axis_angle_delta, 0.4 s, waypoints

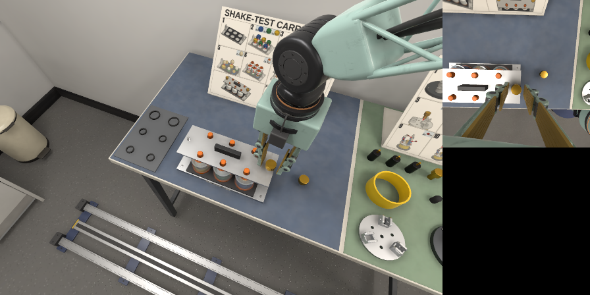R 702 -349 121, -1 -1 -100, -99 11 1, 44. Base. Camera 713 -27 680, 20 -47 -86, -92 -39 0

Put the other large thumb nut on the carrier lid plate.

position: -0.9 -0.3 3.3; rotation: 0.00 -0.01 1.00 8.0
base: -0.1 0.0 0.0
